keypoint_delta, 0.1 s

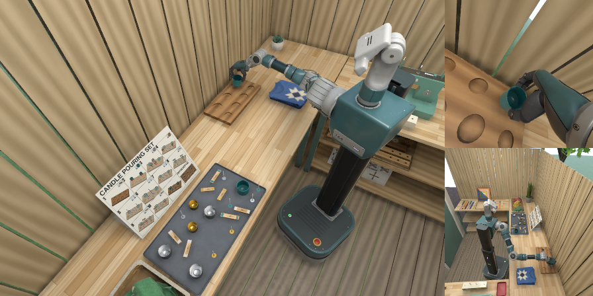R 23 1084 1366, -14 99 5, -83 -15 54, 55, tips 15 11 124, 24 81 125, 6 81 125, -10 42 56, -22 41 51. Base. Camera 1187, -5 79 61, 100 6 0

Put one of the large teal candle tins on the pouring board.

R503515523488499509512503493t501509500i499495500m500496499r500500501l500500500 B500500500
